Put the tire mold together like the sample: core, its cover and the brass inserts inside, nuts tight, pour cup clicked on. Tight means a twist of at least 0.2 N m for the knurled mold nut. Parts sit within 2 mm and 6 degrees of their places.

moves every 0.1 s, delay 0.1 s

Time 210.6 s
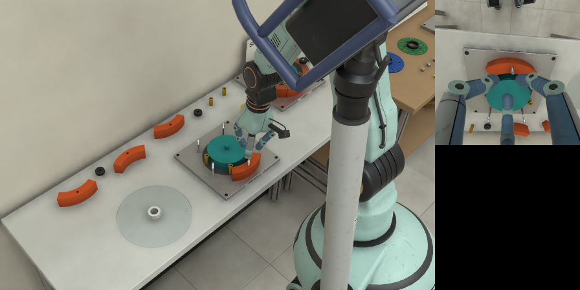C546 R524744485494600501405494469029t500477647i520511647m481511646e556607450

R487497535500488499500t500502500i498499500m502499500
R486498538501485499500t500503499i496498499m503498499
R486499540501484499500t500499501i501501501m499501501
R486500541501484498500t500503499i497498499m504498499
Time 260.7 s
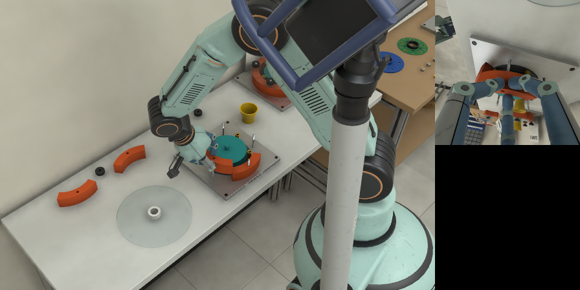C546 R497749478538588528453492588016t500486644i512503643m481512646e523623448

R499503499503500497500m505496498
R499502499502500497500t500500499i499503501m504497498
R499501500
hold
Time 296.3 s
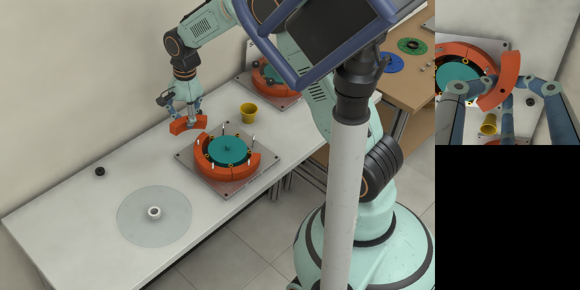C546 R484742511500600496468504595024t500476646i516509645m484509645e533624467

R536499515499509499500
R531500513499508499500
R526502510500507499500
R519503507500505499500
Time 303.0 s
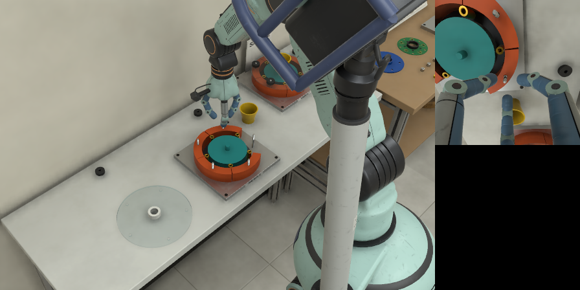C546 R506748519501600495488505599035t500474647i522513646m478513646e540623473

R500498500
hold
hold
R503500501500499500500t500494500i505503500m495503500
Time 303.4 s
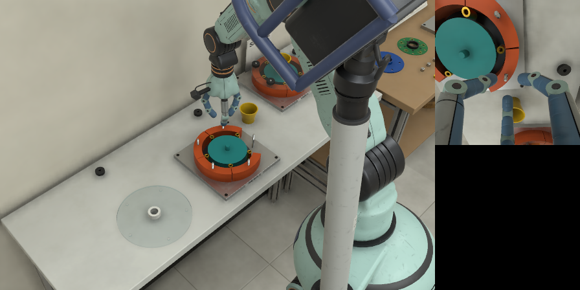C546 R506747519502600495488506599036t500474647i523513647m478513646e541623472

R508500503500498500500m494503500
R514499506500496500500
R519497509500494501500t500498500
R524496512500492502500i501501500
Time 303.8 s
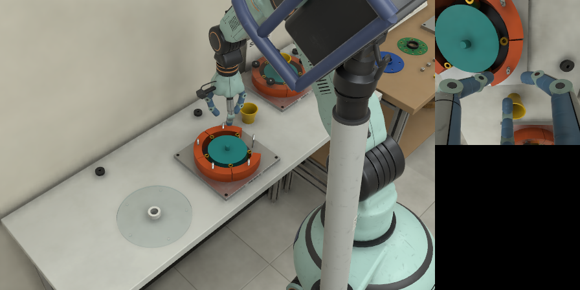C546 R511747521502600495483506598047t500468647i527516647m472516646e542622473

R529495515500491502500
R535495517500490501500
R539496517500488501500
R540496516500488502500
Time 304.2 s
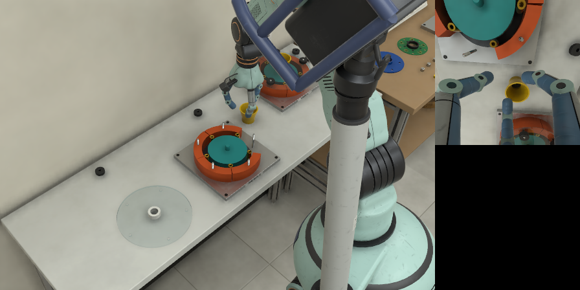C546 R524745528499600495469505595049t500468647i528516647m472516646e548621475

R540496516500488502500
R540496517501488501500
R540495518501488501500
R541495518500488501500
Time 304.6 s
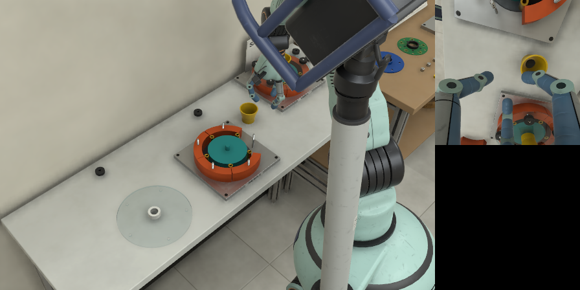C546 R542743535497600495452503588049t500468647i528516647m472516646e556620477

R539496517500488501500
R537498518500488501500
R535499521501488501500
R536500522500489502500
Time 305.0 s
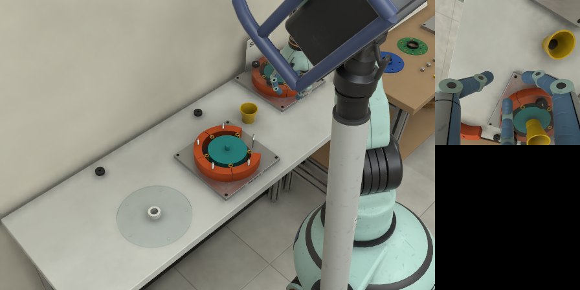C546 R558741543495600494437502578049t500468647i528516647m472516646e564620481

R536501522500489502500
R536504524501489501500
R535507525501489501500
R534508525500489501500
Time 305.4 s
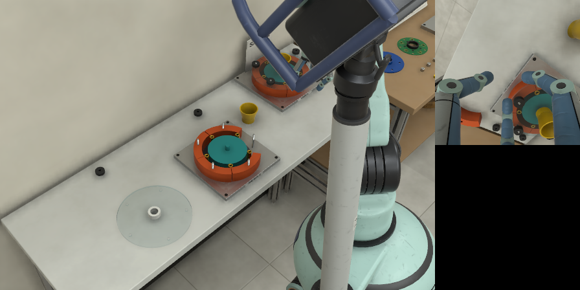C546 R574742553493600493425499566049t500468647i528516647m472516646e571625488

R535507525500490501500
R535505525501490501500
R535504525501489502500
R535503525501489502500
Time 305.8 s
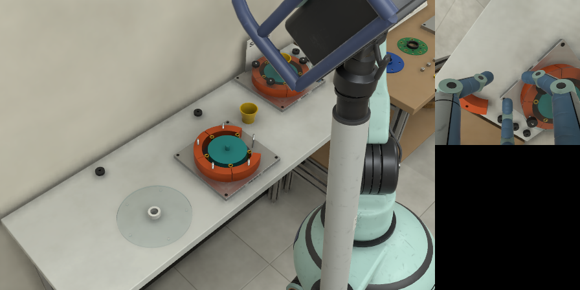C546 R589745564492599492415497553049t500468647i528516647m472516646e579633497

R535504526500489501500
R534504525500490501500
R531505524501490501500
R527505522501491501500
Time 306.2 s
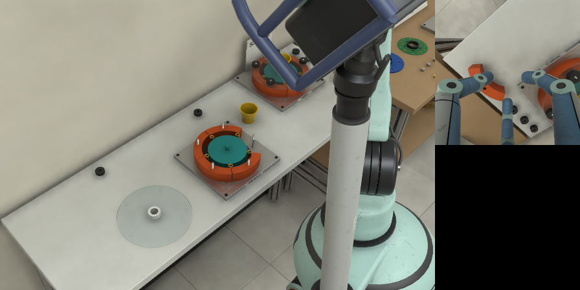C546 R604747574491599491408495539049t500468647i528516647m472516646e588644505

R523507519501493501500
R517508515501495501500
R511508512500496500500
R505508508500497500500
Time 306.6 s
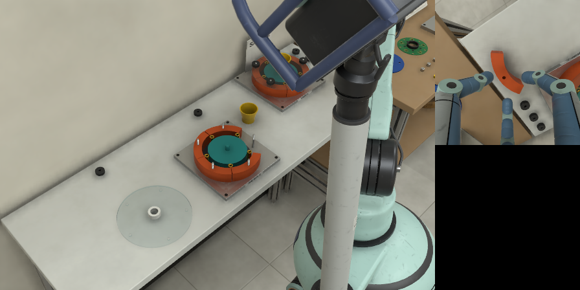C546 R612749581490599490405493530049t500468647i528516647m472516646e595655510

R502509505
R500507503
R499505501
R499504501
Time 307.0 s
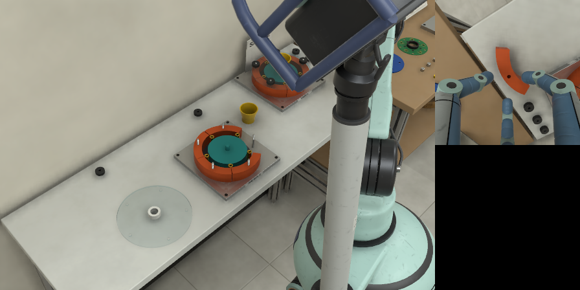C546 R614753584490599490404493527049t500468647i528516647m472516646e596661512

hold
hold
hold
R500501499
R500503499
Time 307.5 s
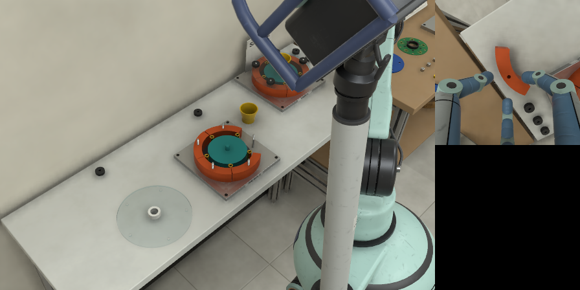C546 R614754584490599490404493527049t500468647i528516647m472516646e596661512

R500505499
R500507499
R499508499
R499509499
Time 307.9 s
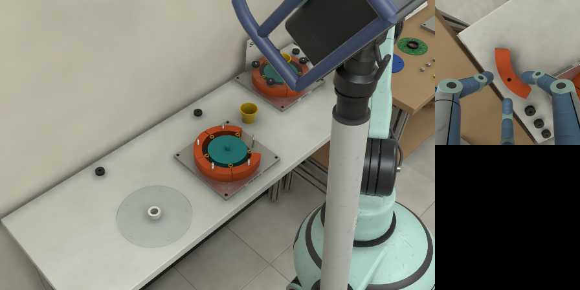C546 R614756584490599490404493527049t500468647i528516647m472516646e596662513

R500509500
R500508500
R500507500
R500507500
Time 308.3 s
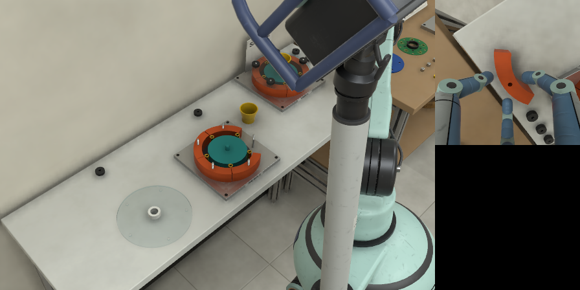C546 R613760584490599490404493527049t500468647i528516647m472516646e596663513

R500506500
R501505500
R501504500
hold
